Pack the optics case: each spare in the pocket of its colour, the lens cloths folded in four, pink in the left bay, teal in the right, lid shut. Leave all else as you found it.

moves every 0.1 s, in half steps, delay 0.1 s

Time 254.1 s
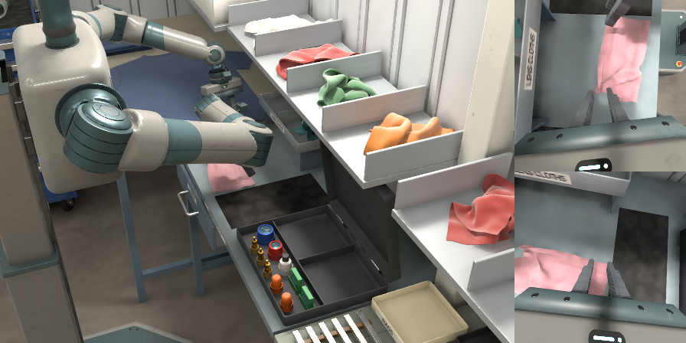C535 R490788658539591515535500406032e489705570 L474784706516595473414499449032e384688717

R504516501 L505516495
hold
hold
R498498498
hold
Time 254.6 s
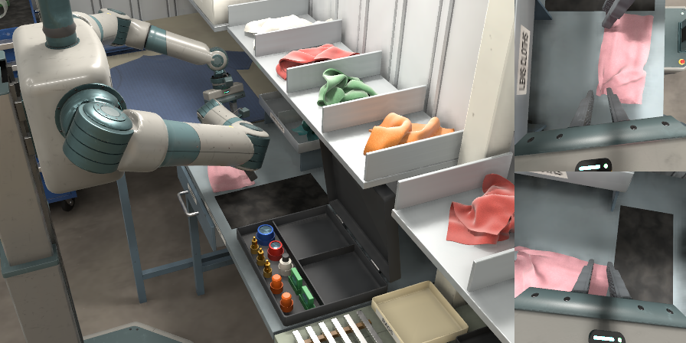C535 R490791659540590515534500406032e488707570 L475787706516595473414500449032e386690716

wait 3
L498496498
hold
hold
R500500498 L501500496
R500502498 L501506496
R502506498 L501514496
R502510498 L499520496
R502512498 L499524496
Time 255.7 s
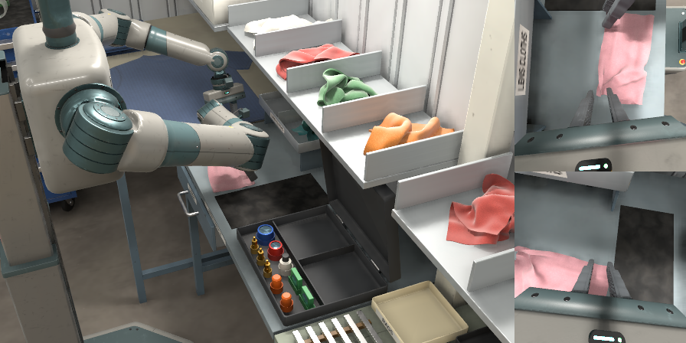C535 R491792659540590515534500406032e488707570 L475788706516595473414500449032e386691716

R502512498 L501526494
R502510498 L501524494
R502508498 L501518496
L500510498
hold
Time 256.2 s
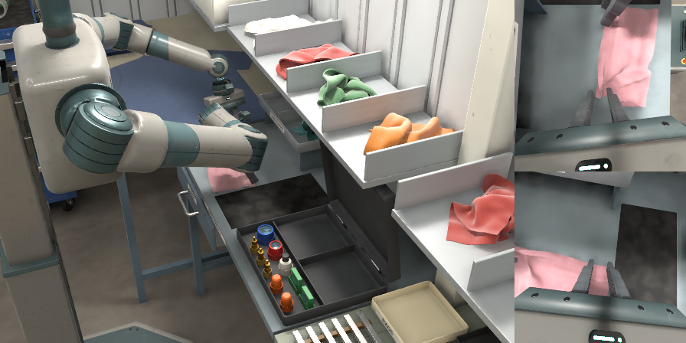C535 R491794659540591515534500406032e487708570 L475793705516595473414500449032e387693715

hold
hold
hold
R500500498500500500492 L498498498500502500492
hold
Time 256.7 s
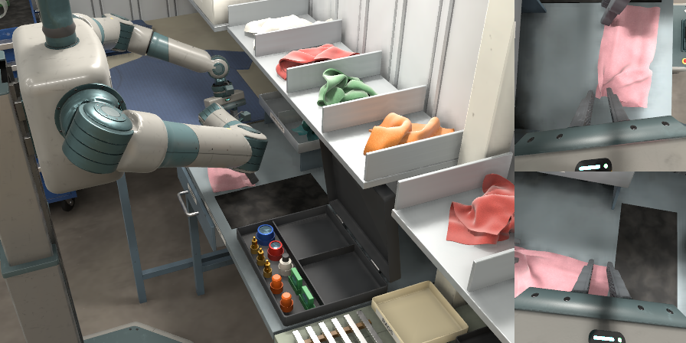C535 R491794659540590515534500406024e487708570 L475793705516595473414500449024e388694715

R498500498500500500492 L498498498500500500492
hold
R498500498500500500493 L500498498502500500493
hold
R500500498500500500497 L500498498500500500497
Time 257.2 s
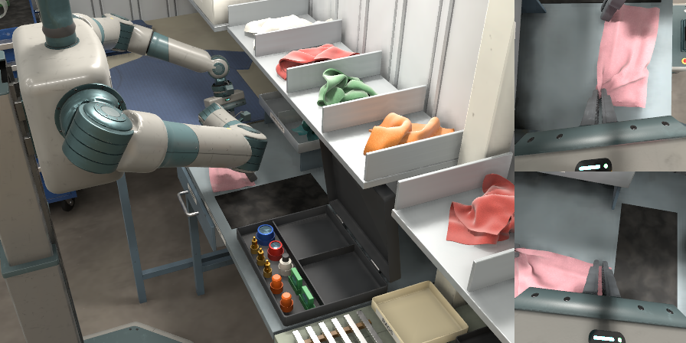C535 R491794659540590515534500406008e487708571 L475793705516595473414500450007e388694715

hold
L498498498500500500497
hold
hold
hold
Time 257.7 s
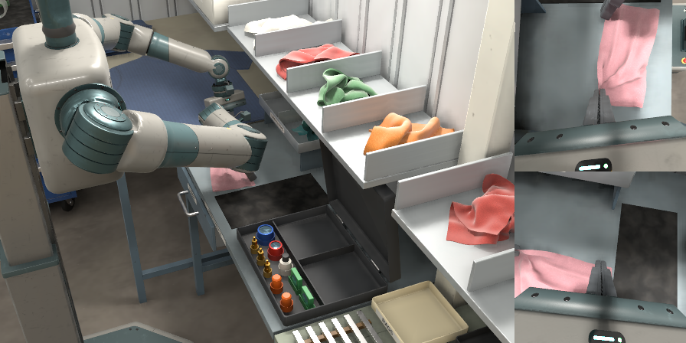C535 R491794659540591515534500406001e487708571 L475793705515595473414500450002e388694715

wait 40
R500500498500500500531
hold
hold
R498500498
hold
hold
R499504496
R497508493
hold
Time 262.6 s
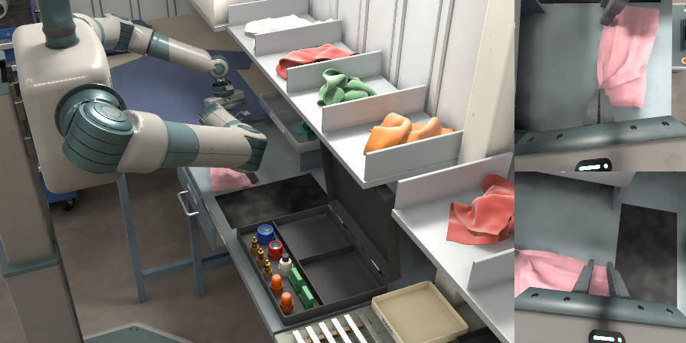C535 R491794659540590515535500406031e487708570 L475793705515595473414500450002e388694715

L500498498
hold
hold
R497508493500500502493
hold
hold
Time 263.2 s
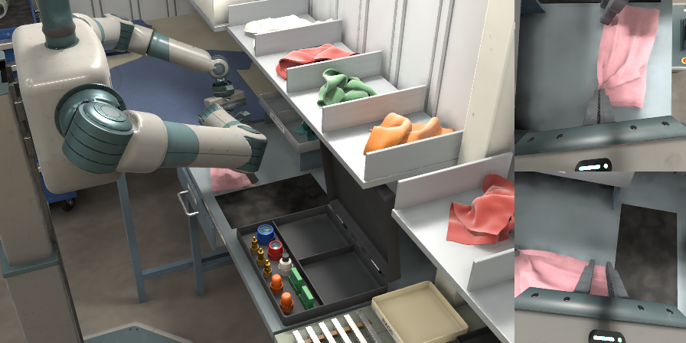C535 R491794659540590515535501406025e487708570 L475793705515595473414500450002e388694715

hold
hold
hold
R499508494500500500493
hold
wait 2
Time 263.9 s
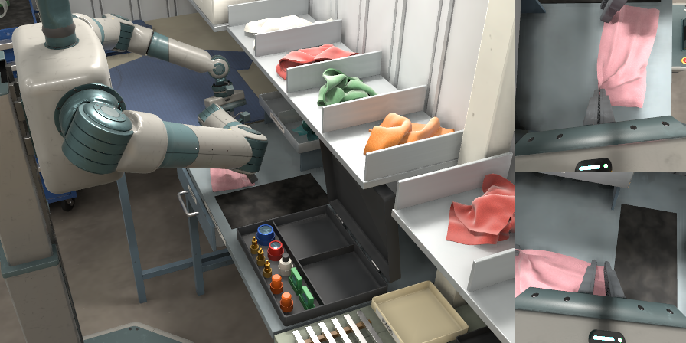C535 R491794659541590516535501406018e487709570 L475793705515595473414500450002e388694715

hold
hold
R499508496500502502493
hold
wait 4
R499508496500500502496
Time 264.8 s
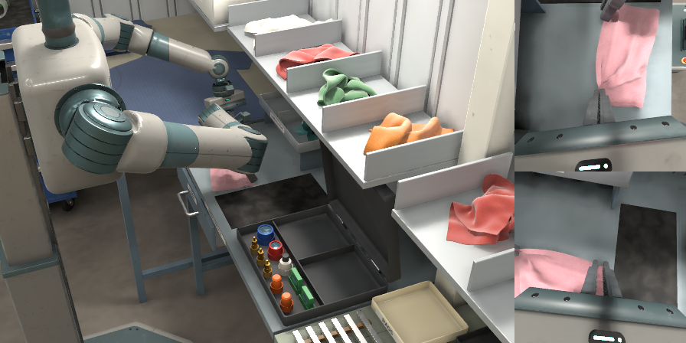C535 R491794659540590515534501406012e487709570 L475793705515595473414500450002e388694715

hold
R499508496
hold
R499508496498500502497
R499508496498500502506
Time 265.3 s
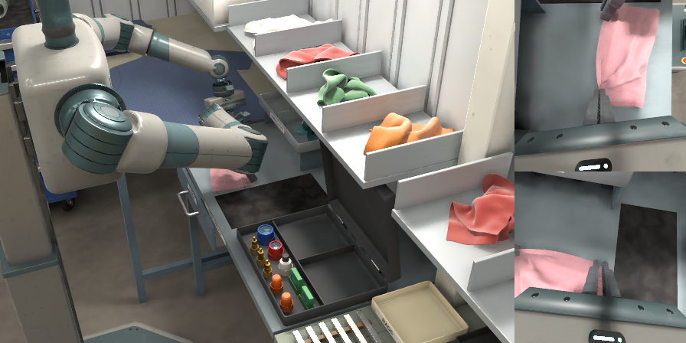C535 R491794659540590515534501406008e487709570 L475793705515595473414500450002e388694715

hold
R499508496500500500500
hold
hold
hold
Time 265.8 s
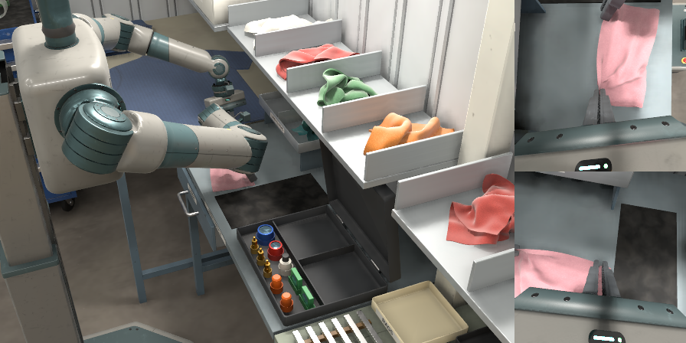C535 R491794659541590515534501406008e487709570 L475793705515595473414500450002e388694715

hold
hold
R499508496500500502492
hold
R499508496500500502497
hold
hold
R499508494498500502497
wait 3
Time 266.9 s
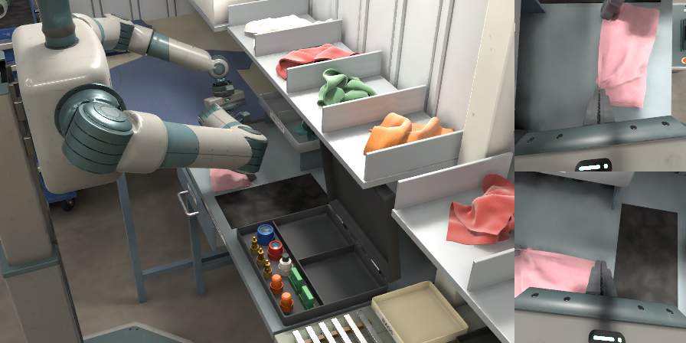C535 R491794659540590516535501406001e487709570 L475793705515595473414500450002e388694715

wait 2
R497502495 L496492497
R495496495e499492506 L494486497
R491484496 L488476498
R485472495 L484468497
R480460498 L478462496
R476452496 L475458493
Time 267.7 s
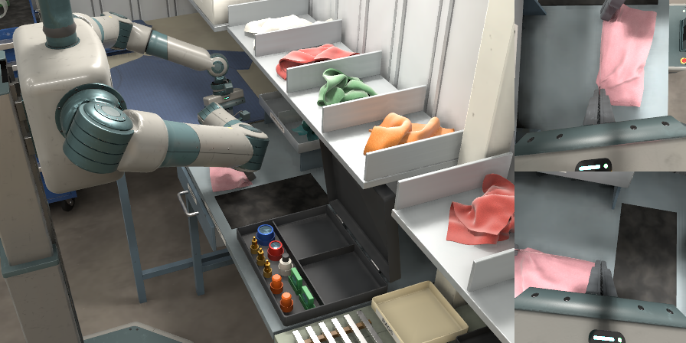C535 R490792659540591515535500406001e488707570 L474790705515595473414500450002e385691716

R470448495 L467454492
R465446492 L459452490
R459446490 L454450487
R455446490e504478513 L450448487
R453446489 L450448487
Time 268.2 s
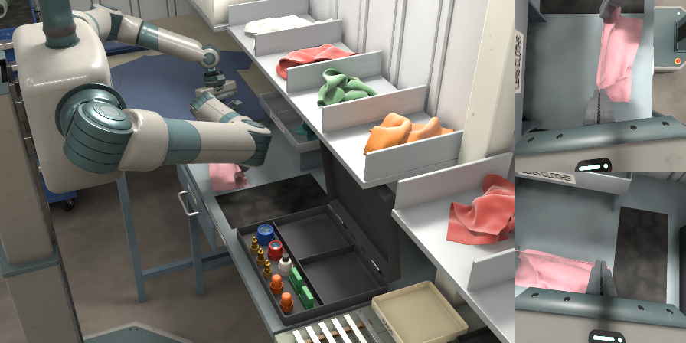C535 R484782658540591515535500406001e490704571 L467782704516595473414500450002e377684718

R453448489 L448450486
R450454487 L444456484
R446462484 L440462483
R440468481 L437470480
R438474481 L435474480
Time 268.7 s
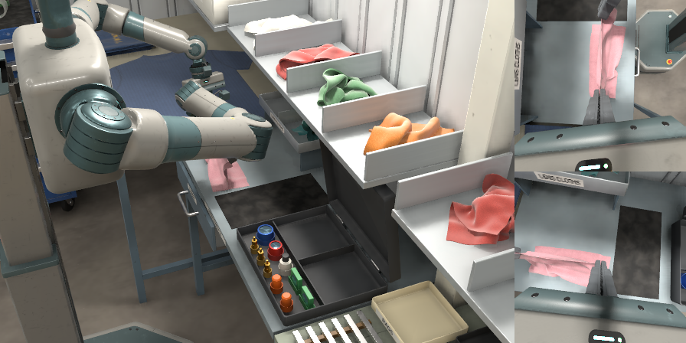C535 R474774656539591515535501406001e490701573 L457773701516595473414500450002e366676719

R437476480e483500515 L435478478
R437478478e483500515 L433480478
R435480478e481500517 L433482478
R437482478 L433482478
R445484480 L441484479
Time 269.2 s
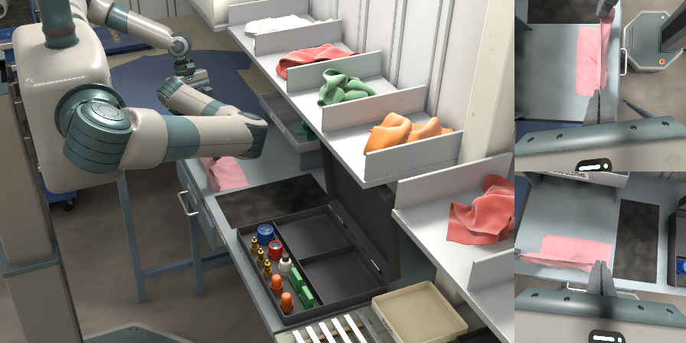C535 R462770653540591515535500406001e487702575 L444770698516595473414500450002e356667718

R456486484 L452488483
R472490489 L470492488
L483494493500500500500
L495496495
hold
